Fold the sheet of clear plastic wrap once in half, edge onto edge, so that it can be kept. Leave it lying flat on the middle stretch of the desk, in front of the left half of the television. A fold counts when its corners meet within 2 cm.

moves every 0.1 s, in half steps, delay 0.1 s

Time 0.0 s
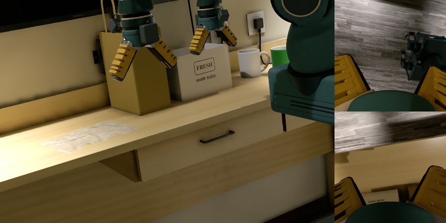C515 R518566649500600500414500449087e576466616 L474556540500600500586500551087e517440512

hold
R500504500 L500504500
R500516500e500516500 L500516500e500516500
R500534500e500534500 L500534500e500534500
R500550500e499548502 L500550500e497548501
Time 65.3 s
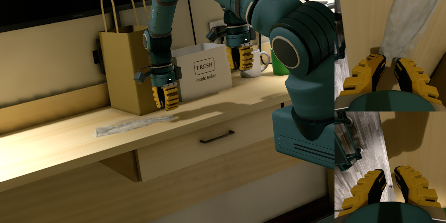C515 R536582659500600500449500586018e570485598 L478602648500600500452500588017e502502585

L496520495500532500500
L498522496500526500500
L499526497500518500500
L499526497500510500500
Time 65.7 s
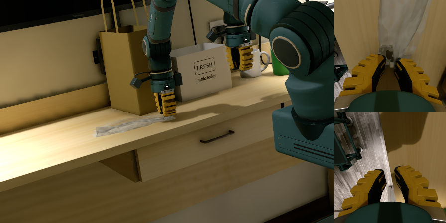C515 R536582659500600500449500586018e570485598 L477607647500600500469500595017e500505585

L500524500e490516501
hold
L500506500
hold
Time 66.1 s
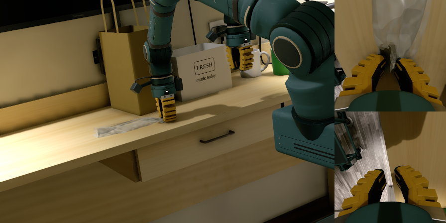C515 R536582659500600500449500586018e570485598 L477609647500600500471500596017e499507585

hold
hold
hold
hold
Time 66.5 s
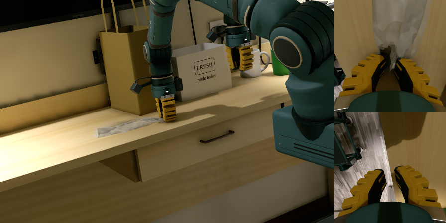C515 R536582659500600500449500586018e570485598 L477609647500600500471500596017e499507585

hold
hold
hold
hold
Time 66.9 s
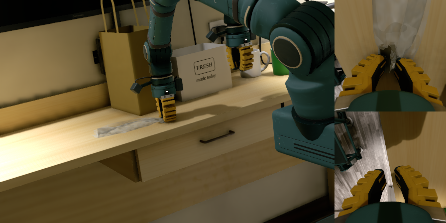C515 R536582659500600500449500586018e570485598 L477609647500600500471500596017e499507585

hold
hold
L499504506500500500512
L496504511
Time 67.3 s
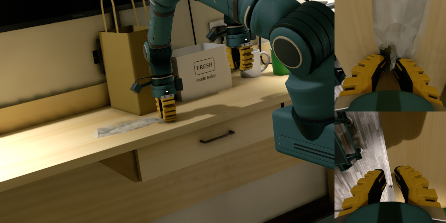C515 R536582659500600500449500586018e570485598 L477609647500600500471500596017e499507585

L497504510
hold
hold
hold
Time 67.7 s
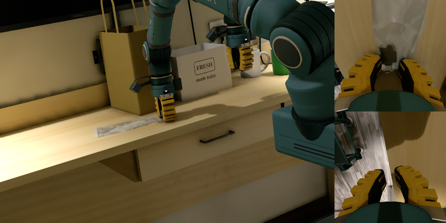C515 R536582659500600500449500586018e570485598 L477609648500600500471500596030e499508585

hold
hold
hold
hold
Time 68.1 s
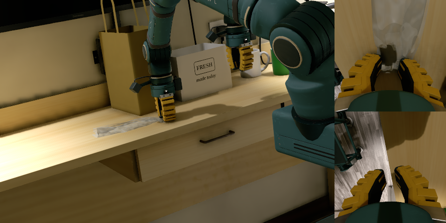C515 R536582659500600500449500586018e570485598 L477609648500600500471500596030e499508585

L500492500
L502476501
L501460503
L502452504
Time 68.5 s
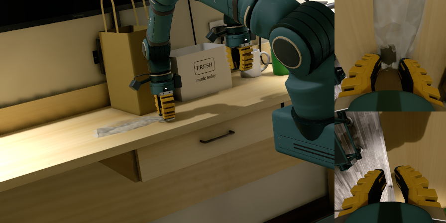C515 R536582659500600500449500586018e570485598 L477605648500600500471500596031e499505584

L501454505
L502460508
L501474505
L501490503
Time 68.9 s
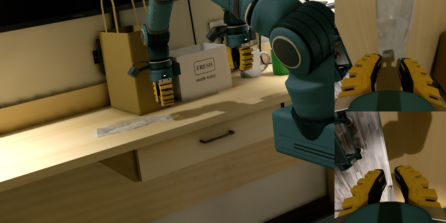C515 R536582659500600500449500586018e570485598 L477597650500600500471500596031e501502583

hold
hold
hold
L473498491502496501504
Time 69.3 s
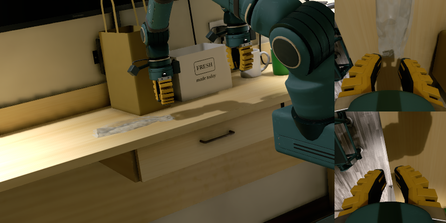C515 R536582659500600500449500586018e570485598 L477597650500600500471500596031e501502583

L443496483503494502500
L416494476506492501500
L404496474508490502500
L398498473508490502500
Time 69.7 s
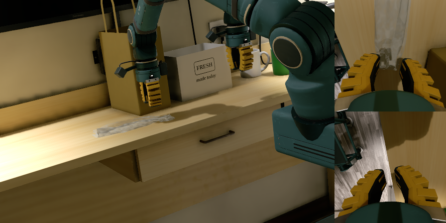C515 R536582659500600500449500586018e570485598 L460596645498600505465495593037e495503579

L398502473507490504500
L398506473507490504500
L398508473507490504500e459540476
L403514471510490503500
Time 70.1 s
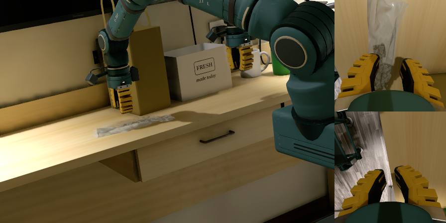C515 R536582659500600500449500586018e570485598 L439597639496599509459490590037e487510574

L412518469510490503500
L432524469
L453524473
L479524481
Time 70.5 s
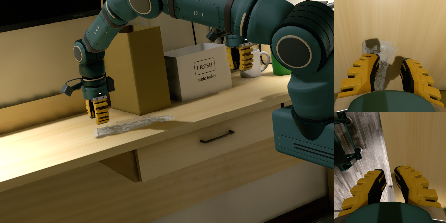C515 R536582659500600500449500586018e570485598 L427601633494599512455486588037e482518570

L495518485
L503516490
L504516489498498499500
L503516488
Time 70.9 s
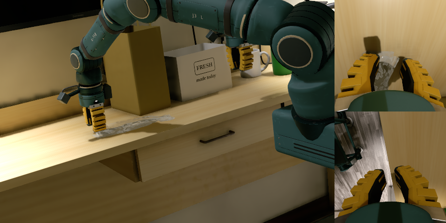C515 R536582659500600500449500586018e570485598 L427605631494599512455487588037e481518569

L503516488498500499500
L504514489
L504516489496500500500
L501516494485500494500
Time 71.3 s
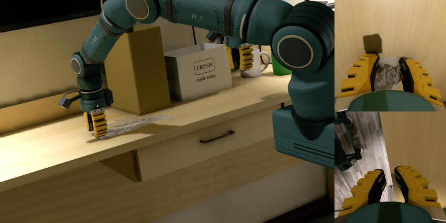C515 R536582659500600500449500586018e570485598 L427608628495599510455488589037e480519569

L500516500475500488500
L498512503478500490500
L499508502
hold
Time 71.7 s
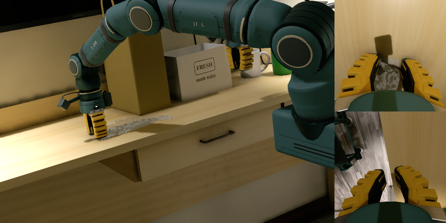C515 R536582659500600500449500586018e570485598 L427609628501600498455502589037e481527574

hold
L501504498508500502500
L502502497515500506500
L502502497512500507500
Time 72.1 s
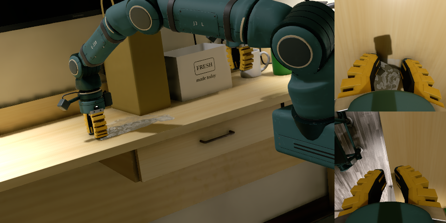C515 R536582659500600500449500586018e570485598 L427609628499600503455497589036e481523572

L502504501505500503500
hold
hold
hold
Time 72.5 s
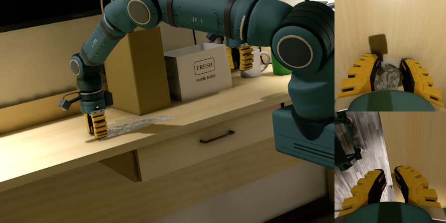C515 R536582659500600500449500586018e570485598 L428609628498600505455494589037e481522571

L504506493503500502490
L506506485503500502490
L505506487502500501490
L501506494498500499490
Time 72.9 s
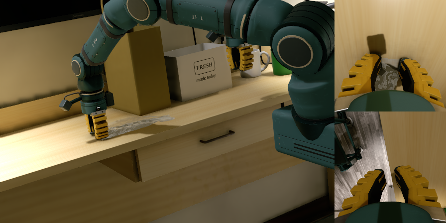C515 R536582659500600500449500586018e570485598 L428609626497600506455493589028e480519570

L500508500491500495500
L499508502483500493500
L499508502487500495496
L501506503
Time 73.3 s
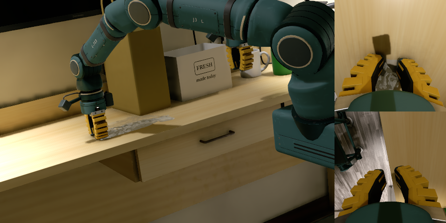C515 R536582659500600500449500586018e570485598 L428609627501600498455502589022e481524573

L501506498498500499500
hold
hold
hold
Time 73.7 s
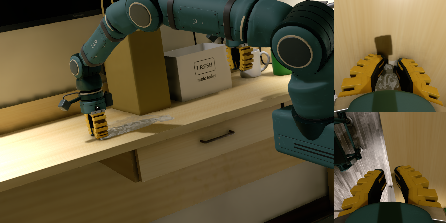C515 R536582659500600500449500586018e570485598 L428609627501600498455502589022e481524573

hold
hold
hold
L505506491500500500514
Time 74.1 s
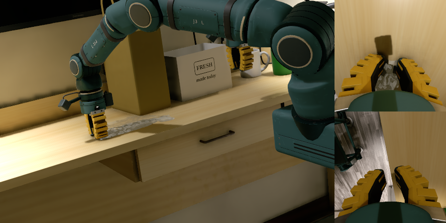C515 R536582659500600500449500586018e570485598 L428609626501600498455502589022e481524573

L509506484
L507506483
L504506493
hold
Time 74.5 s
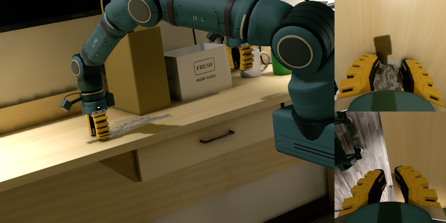C515 R536582659500600500449500586018e570485598 L429609624500600499455501589038e481521571

hold
hold
hold
hold
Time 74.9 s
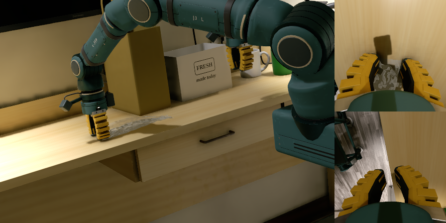C515 R536582659500600500449500586018e570485598 L429609624500600499455501589038e481521571

hold
hold
L500490500495498497500
L502472501490498494500
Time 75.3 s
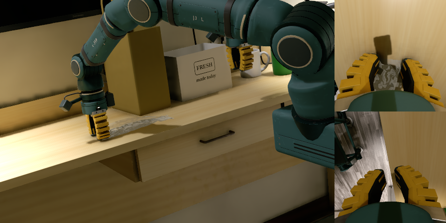C515 R536582659500600500449500586018e570485598 L429609624501600498454503589038e481521571

L505460503486496492500
L507460504485496494500
L505474503489498496500
hold
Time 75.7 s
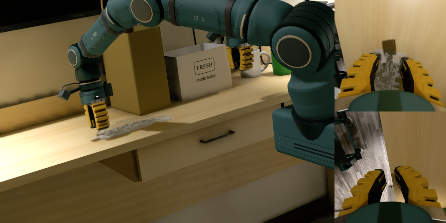C515 R536582659500600500449500586018e570485598 L430601625506599489453512587039e483522574

hold
hold
hold
L492500498500488500475
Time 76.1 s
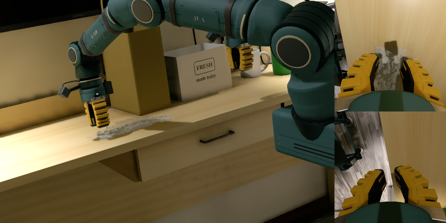C515 R536582659500600500449500586018e570485598 L430601625506599488453513587039e483522575

L486500496502476501500
L484502495502470501500
L486502496502470501500
L486500496502468501500
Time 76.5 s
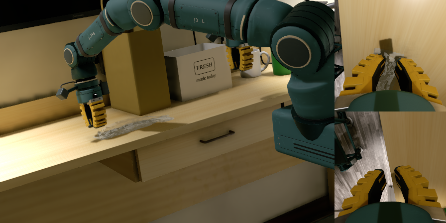C515 R536582659500600500449500586018e570485598 L428601624507599490437512577016e482524574

L486500496503470502500
L484500495503470502500
L484500495502472501500
L490500497500482500500
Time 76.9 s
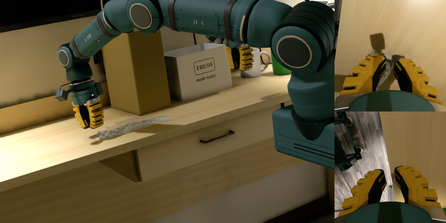C515 R536582659500600500449500586018e570485598 L425601623508599494422510562015e481526574

hold
hold
L520498502501490503496
L538496506503480506500
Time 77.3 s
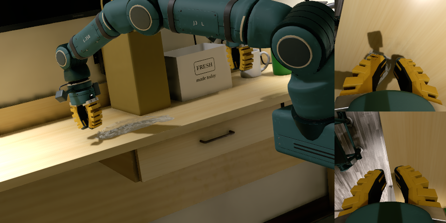C515 R536582659500600500449500586018e570485598 L425601623508600494419510558015e481524574

L547494507504472509500e515434490
L544496507504468509500
L535502504503466506500
L527504505503466506500
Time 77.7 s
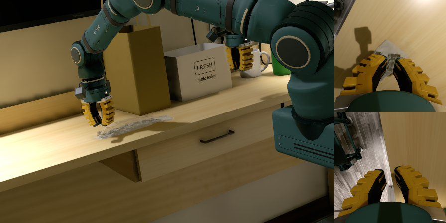C515 R536582659500600500449500586018e570485598 L434601625503600498408503539013e485513572

L522510502504466509500
L519514504504468509500
L511526502503478506500
L506536501501488503500
